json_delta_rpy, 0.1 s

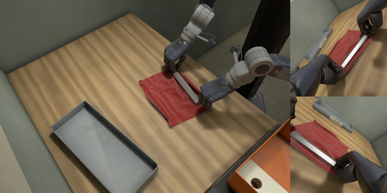R 450 -75 835, 0 0 -100, 99 -14 0, 0, tips 16 46 121, 27 53 125, 5 51 123, -13 50 122, -28 52 109. L 478 138 857, -1 1 -100, -87 50 1, 0, tips 16 -40 125, 22 -52 126, 5 -50 126, -13 -47 122, -28 -48 110. Base. Camera 927 405 1574, -32 -49 -81, -80 60 -5

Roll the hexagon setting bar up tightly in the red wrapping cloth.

{"right": {"position": {"x": 0.1, "y": -0.3, "z": 3.2}, "thumb": {"thumb_x": 0.3, "thumb_y": 1.1, "thumb_z": 0.7}, "little": {"little_x": 0.0, "little_y": -2.0, "little_z": 0.0}}}
